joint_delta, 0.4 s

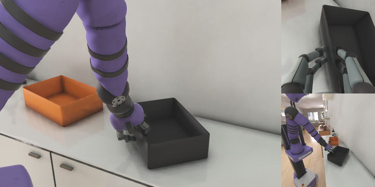R joints 15 36 46 134 12 -12 9, 461 267 886, 33 51 -79, 94 -15 29, 3, tips 18 -9 146, 18 10 147, -18 9 147, -18 -10 147. Torso joints 524. Camera 257 -518 1362, 25 88 -40, 96 -28 -1

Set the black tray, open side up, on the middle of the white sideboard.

R500501500500500498500532t500482500i500517499m500518499r500481499
